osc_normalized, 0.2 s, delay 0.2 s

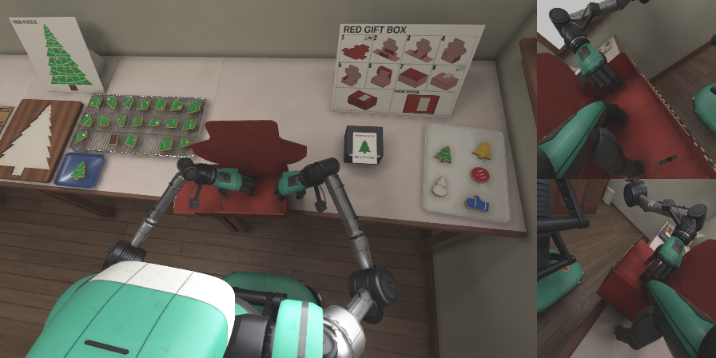R 457 -133 823, 1 0 -100, -13 99 0, 33, tips 15 24 124, 21 72 125, 4 71 125, -12 71 121, -28 73 109. L 457 58 817, 1 -1 -100, -13 99 -1, 78, tips 15 -1 124, 21 -95 125, 4 -94 125, -12 -95 122, -28 -96 107. Base. Camera 149 -210 1764, 36 16 -92, 13 -98 -12

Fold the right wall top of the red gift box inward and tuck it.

[0.002, 0.003, 0.002, 0.000, 0.000, 0.000, 0.62, 0.000, 0.000, 0.000, 0.000, -0.007, -0.004, -0.001, -0.007, -0.001, 0.000, 0.000, 0.000, 0.000, 0.000, 0.000, 0.000, 0.000, 0.000, 0.000, 0.000, 0.000, -0.61, -0.002, 0.007, -0.001, 0.000, 0.000, 0.000, 0.004, -0.007, -0.001, 0.000, 0.000, 0.000, 0.000, 0.000, 0.000, 0.000, 0.000, 0.000]
